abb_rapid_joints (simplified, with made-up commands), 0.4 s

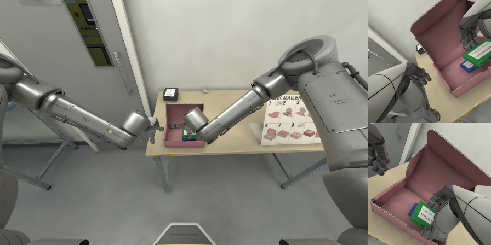R joints 99 37 -120 122 37 -64 129, 585 -26 112, 0 0 -100, 100 0 0, 51, tips 13 16 134, 25 83 135, 6 83 136, -11 84 132. L joints 94 58 -123 132 25 -61 122, 561 157 121, 0 0 -100, -100 0 0, 79, tips 11 -4 134, 25 -99 136, 7 -98 135, -12 -99 132. Torso joints 819. Base. Head 0 45. Camera 138 1 640, 70 0 -71, 0 -100 0
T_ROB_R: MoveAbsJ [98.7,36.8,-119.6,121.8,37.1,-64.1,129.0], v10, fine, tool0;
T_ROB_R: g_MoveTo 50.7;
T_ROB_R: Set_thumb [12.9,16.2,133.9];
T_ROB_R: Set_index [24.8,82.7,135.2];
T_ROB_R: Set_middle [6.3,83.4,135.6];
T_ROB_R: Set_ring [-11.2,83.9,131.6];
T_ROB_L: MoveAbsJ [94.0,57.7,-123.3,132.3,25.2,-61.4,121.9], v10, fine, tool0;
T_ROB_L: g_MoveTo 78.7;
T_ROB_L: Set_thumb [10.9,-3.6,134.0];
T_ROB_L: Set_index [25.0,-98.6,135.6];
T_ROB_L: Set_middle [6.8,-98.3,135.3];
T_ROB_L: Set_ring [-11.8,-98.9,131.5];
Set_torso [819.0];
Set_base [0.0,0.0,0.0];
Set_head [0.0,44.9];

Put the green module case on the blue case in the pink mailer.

T_ROB_R: MoveAbsJ [94.4,34.1,-120.8,111.4,35.4,-58.5,126.1], v200, fine, tool0;
T_ROB_R: g_MoveTo 35.7;
T_ROB_R: Set_thumb [13.9,39.2,129.6];
T_ROB_R: Set_index [24.8,70.7,133.2];
T_ROB_R: Set_middle [6.3,76.4,133.6];
T_ROB_R: Set_ring [-11.1,81.2,130.8];
T_ROB_L: MoveAbsJ [94.7,58.0,-123.2,132.8,25.9,-61.3,121.5], v10, fine, tool0;
T_ROB_L: g_MoveTo 79.0;
T_ROB_L: Set_thumb [11.2,-3.6,134.0];
T_ROB_L: Set_index [24.4,-98.2,135.6];
T_ROB_L: Set_middle [6.8,-98.5,135.4];
T_ROB_L: Set_ring [-11.7,-99.1,131.5];
Set_torso [813.5];
Set_base [-0.1,0.0,0.0];
